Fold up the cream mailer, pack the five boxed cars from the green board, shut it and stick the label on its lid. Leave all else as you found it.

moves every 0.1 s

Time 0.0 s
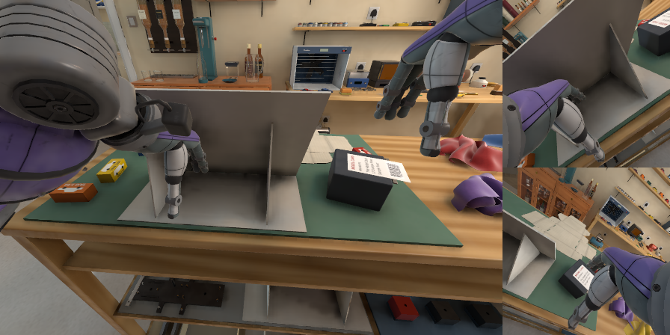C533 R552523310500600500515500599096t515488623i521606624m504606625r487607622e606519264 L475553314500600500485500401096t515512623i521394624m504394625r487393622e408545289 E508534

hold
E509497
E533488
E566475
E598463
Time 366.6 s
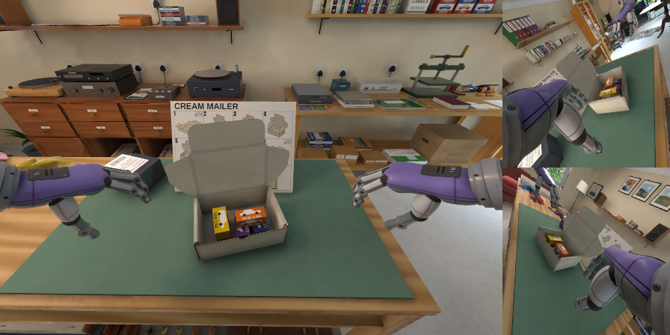C537 R562571307482597516428476565046t515516625i521578626m505577626r487578622e629529223 L441571306518597516429525434084t515503624i521404625m504404625r488404622e376529221 E500538

R506501500500499500500
R501501501
hold
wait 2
R501500500
hold
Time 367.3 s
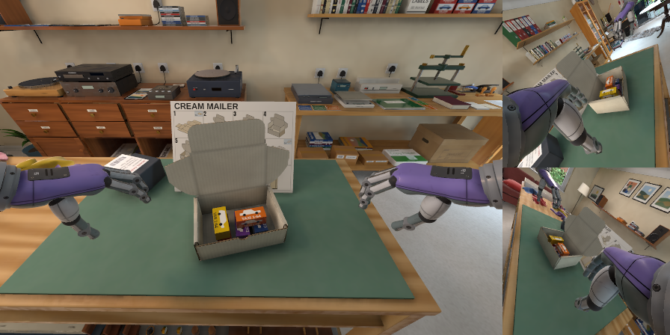C537 R563571307482597516428476565046t515516625i521578626m505577626r487578622e629528222 L441571306518597516429524434084t515503624i521404625m504404625r488404622e376529221 E500538

hold
hold
B499498503
B496492511
B493485521
B490477531
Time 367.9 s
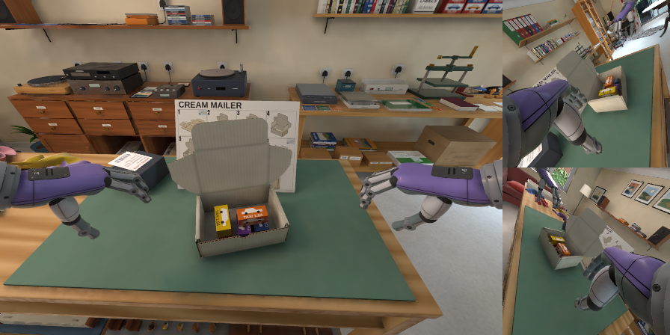C537 R564571307482597516428476565046t515516625i521578626m505577626r487578622e629528222 L441571306518597516429525434084t515503624i521404625m504404625r488404622e376529221 E500538

B488472538
B488470541
B488470541
B488472538
B490477531
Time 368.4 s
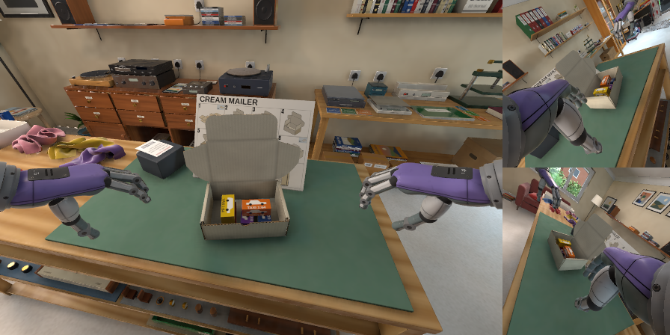C537 R563571307482597516428476565046t515516625i521578626m505577626r487578622e628528222 L441571306518597516429525434084t515503624i521404625m504404625r488404622e376529221 E500538

B493484522
B497493511
hold
hold
hold
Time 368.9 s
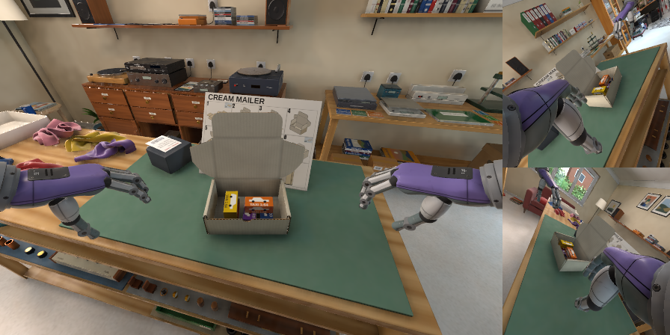C537 R564571307482597516428476565046t515516625i521578626m505577626r487578622e629528222 L441571306518597516429525434084t515503624i521404625m504404625r488404622e376529221 E500538

hold
hold
hold
hold
R500496500e500495500 L500496500e500495500
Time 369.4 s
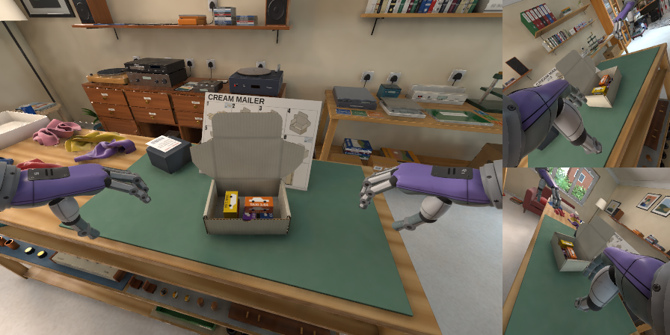C537 R563571307482597516428476565046t515516625i521578626m505577626r487578622e629528222 L441571306518597516429524434084t515503624i521404625m504404625r488404622e376529221 E500538

R500488500501500500500e499486499 L500488500e501485499
R500480500e500477499 L500480500501500500500e500475499
R500475500e500474499 L500475500e500472498
R500471500e500475499 L500471500e500473499
R500474500500500500500e500477499 L500474500500500500500e500475499
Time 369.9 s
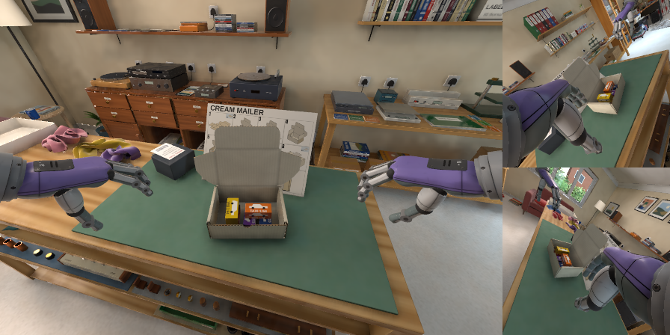C537 R563569311482597517428475564046t515516625i521578626m505577626r487578622e629529225 L441570310518597517429525435084t515503624i521404625m504404625r488404622e376529224 E500538

R500478500e500479500 L500478500e500477500
R500487500e500483501 L500487500e500481501
R500496500499500500500e500492502 L500496500499500500500e501490502
R500502500e500499502 L500502500e501498502
Re500501501 Le501501501
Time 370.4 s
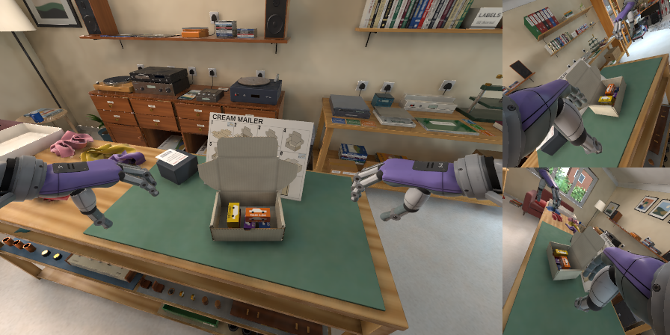C537 R563574315482597516428476565046t515516625i521578626m505577626r487578622e629530229 L441574314518597516429524434084t515503624i521404625m504404625r488404622e376530228 E500538

hold
hold
R488494522501496509500t500501500i500499500 L518511518500509500500t500499500i500501500m500501500
R475490544502492518500t500495500i500505500m499506500r500506500 L535524536500517500500t500493500i500506500m500507500r500505500
R470492556501491523500t500489500i500511500m499512500r500511500 L542532545500520500500t500488500i500512500m500512500r500511500
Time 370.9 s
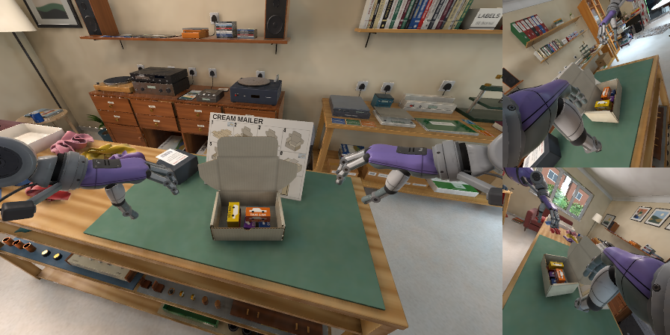C537 R556570327464592515428462558051t515514625i521580626m504580626r487581622e627541239 L451580324521597513419525447075t515498624i521408625m504409625r488407622e378543241 E500538

R471493555501491524500t500487500i500512500m500513500r500512500 L541533543500520501500t500488500i500512500m500512500r500511500
R471494551501490524500 L539533537501520501500t500489500i500511500m500512500r500511500
R470496551501490524500 L538532534501519500500t500490500i500512500m500512500r500512500
R472498550500492523500 L534532533501516500500t500490500i500510500m500505500r500511500
R473500548499493521500 L529530529501513500500t500497500i500505500m500505500r500505499
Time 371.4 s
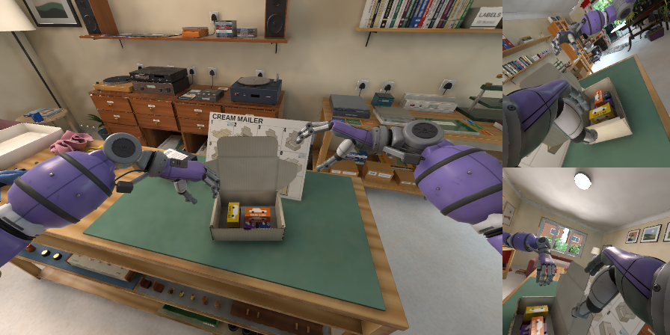C537 R539567354425566505443433547073t515502625i521590626m504591626r487591622e604566270 L471599343524597505405524479041t515481625i521427626m504425625r488426622e401566272 E500538

R476502541499493517500 L517518516500507500500t500498500i500503500m500503500r500503499
R479503535499495514500 L505506505t500501500m500501500
R483502526499497510500 L499500500t501489498i500507499m500503499
R491502513499498505500 Lt500497500i500500499m500501500
Li500498500
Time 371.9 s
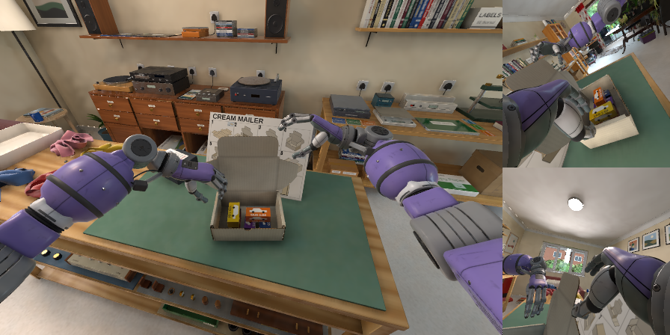C537 R530568368413550496454423543073t515502625i521590626m504591626r487591622e581565289 L474602346524597504405524482032t515476624i521430625m504428625r488427621e408568277 E500538

hold
hold
hold
hold
R500500501
hold
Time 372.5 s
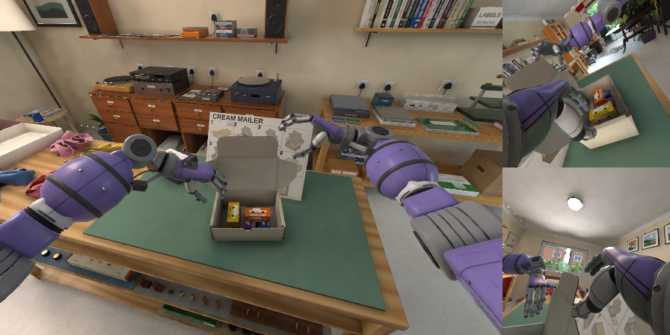C537 R530568368414550497453423544073t515502625i521590626m504591626r487591622e580565289 L474602346524597504405524482035t515478625i521428625m504428625r488427621e408568277 E500538

hold
R489507500 L500505499
R479514499500501500500 L501510498
R475515499 L500516498
R476513500 L500520499
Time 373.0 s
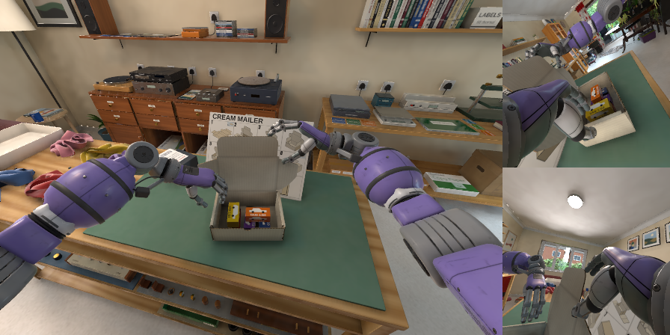C537 R521573368414550497454423544073t515502625i521590626m504591626r487591622e578568289 L474607345524597504405524482035t515478625i521428625m504428625r488427621e408570276 E500538

R478511500 L500520500
R482509500 L500518500
R490505500 L500510500
L500504500
R500500500
hold
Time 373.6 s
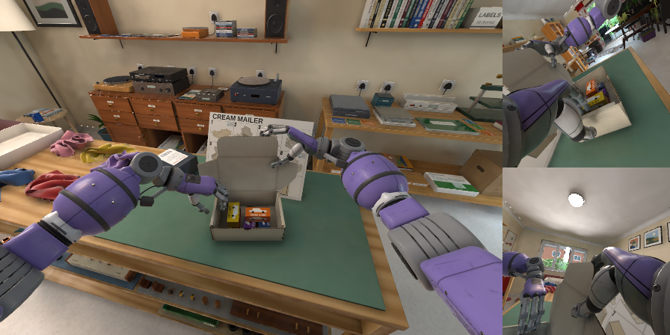C537 R515576368414550498454423544073t515502625i521590626m504591626r487591622e574571289 L474613345524597504405525482035t515478625i521428625m504428625r488427621e409573275 E500538

Rt500501500m500497500r500498500 Lt500497500i500503500m500503500r500502500
Rt500507500i500494500m500492500r500492500 L499501500t500495500i500505500m500505500r500504500
Rt500510500i500491500m500488500r500489500 L498502500t500495500i500505500m500505500
Rt500510500i500491500m500495500r500495500 L499503500t500495500i500505500m500505500r500504500
R499500499501500500500t500503500i500497500m500495500r500496500e504499499 L500502500501501500500t500495500i500505500m500505500r500504500
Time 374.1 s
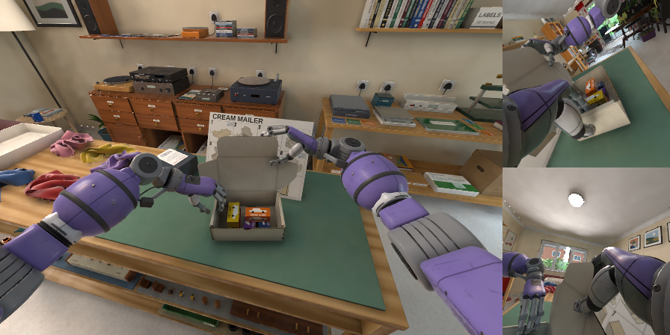C537 R515576368414550498454423544054t515512625i521581626m504581626r487582622e574571289 L473614345524597504405525482022t515472625i521434625m504435625r488432621e410573275 E500538

R499499493510500500500t500502500i500497500 L500501500t500496500i500505500m500505500r500504500
R500499488521500500500t500499500i500500499m500499500 Lt500496500i500505500m500505500r500499500
R500500485526500500500t500512499i500492499m500497499r500495500 Lt500495500i500505500m500501500
R500501484527500500500t501528494i500484497m500492498r500494500 Li500505500
R500503483528499500500t501537490i500478496m500489497r500498500 Lt500495500i500505500
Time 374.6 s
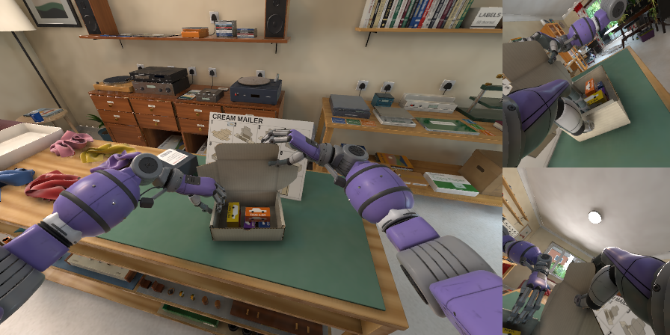C537 R514576362414548518453412510031t519527623i520572624m504574624r487575622e577578283 L473614345524597505405525483011t515465625i521441626m504437626r488432621e410573275 E500538

R500505483529499501500t499525493i500487498m500494499r500503500 Lt500495500i500501500
R499506484528499501500t497507499i500490499m500494500r500491500e500513488 Lt500495500i500500499m500500499
R499506486525500501500t496498501i500495500m500497501 Lt500493498i500507498m500503499
R500508488521500500500t495494502i501497500m500499501 Lt502478490i499517494m500508497r500502500
R500509490519499500500t495495502i501496500m500498501r500493499 Lt505465480i498526489m500513495r500505499
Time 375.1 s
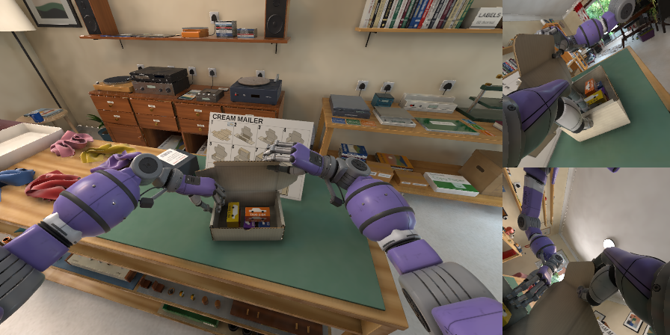C537 R515578355414533538454417469017t520536621i520568625m504567624r487567622e577585276 L473615346524597505405525483005t515460624i522442626m504438625r488433621e410573275 E500538

R499511493517499500500t495493502i501496500m500499501 Lt506461476i498527487m501514494r500505499
R499513495515499499500t495493502i501496500 Li498528486m501514494r500505499
R499514497513499499500t496484502i501507500m500512500r500516500
R498516498511500499500t496483502i501507500 L500500501r500505499
R498516499508500499500t496495502i501493500m500497500r500501501
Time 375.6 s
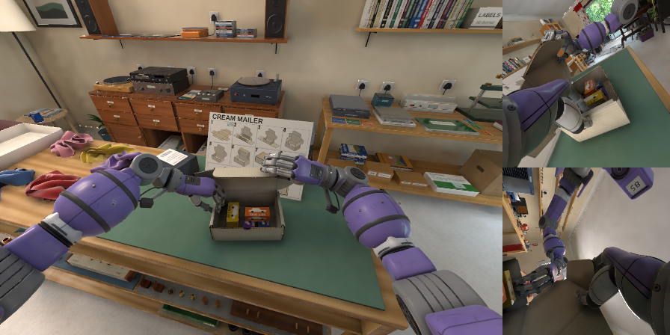C537 R515583352413522545455427449034t520527623i519577625m504576625r487577622e575588275 L473615345524597505405524483004t514460624i520443626m504439625r488435621e409573275 E500538

R497516499506500499500r501485500
R497516501502500499500t496500501
R497517502498500499500t498498500
R498516503495500499500i501493499
R498515503494500498500
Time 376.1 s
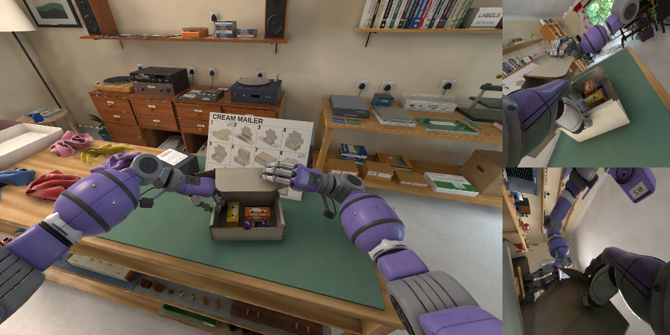C537 R515588352413521545456427448029t515526624i521571626m504571626r487564623e573589275 L473615346524597505405524483004t514460623i520443626m504439625r487435621e410573275 E500538

R497513503495500498500r500498499
R497512502t500494501i500502499m500502499r501509499
Rt500489501i500509499m500508499r500516498
Rt500490500i500509498m500508498r501515498
R496505502498499498500i500506499m501504499r501511498
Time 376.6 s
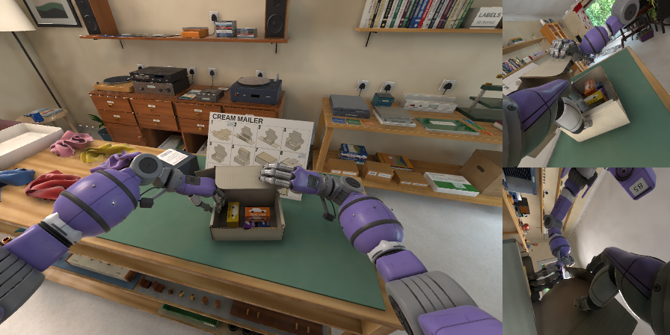C537 R515591352413523544455426450050t515516625i521582625m504581625r487582621e572589274 L473614345524597505405525483004t514460623i520443626m504439625r487435621e410573275 E500538

Ri500501499r501502500
Ri501498500r500497501
Ri501496500m500499500
Ri501495500m500498500 Lt507465481i499525488m500512495
R503494502500499499500i501494500m500497500r500499500 Lt503483493i500512496m500505498r500502499
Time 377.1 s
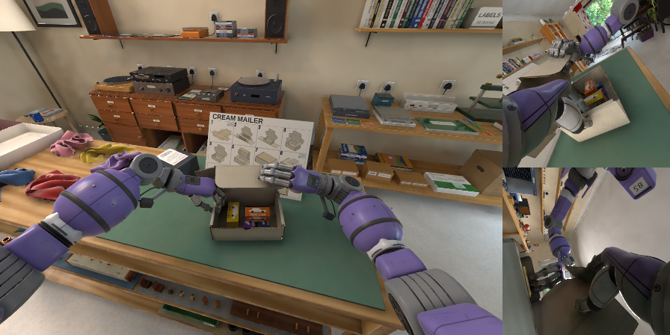C537 R515590352413523544455426450052t515515624i521583625m504581625r488580621e572589275 L473614345524597505405525483004t515460624i521443626m504439625r487435621e410573275 E500538

R509483504502498499500e508490507 Lt500501500i499500500m501500500r500499500
R520478506497498498500i500494500e516486507 Li499499500m501499500
R532480506487499497500i500494500e522485504 Lt500501500i499498500m500499500r500498500
R538484506477500493500i500495501m500500501 Lt500501499i500498499m500498499r500498500
R540487508470501489500i500497501 Lt500503499i500497499m500496499r500496500
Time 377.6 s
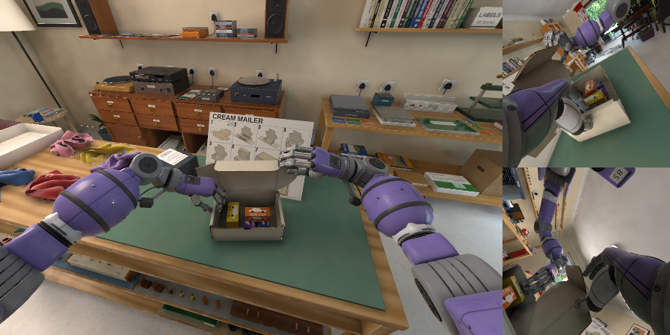C537 R527581355414536537451422462048t515515624i521577625m504579625r488580621e582581278 L473614345524597505405525483010t514463624i520440626m504437626r487432621e410573275 E500538

R534490510468506487500 Lt500512500i500491499m500491500r500491500
R526493512469513486500i500502500 L500500500t500514501i501489500m500490500r500489500
R518496513472520488500i500503500 L499489499499499500500i501492500m500494500r500494500e495492502
R512498513474524490500 L497473499m500499500r500499500
R507500510474525495500e525488485 L492468500496493497500m500502500r500503500
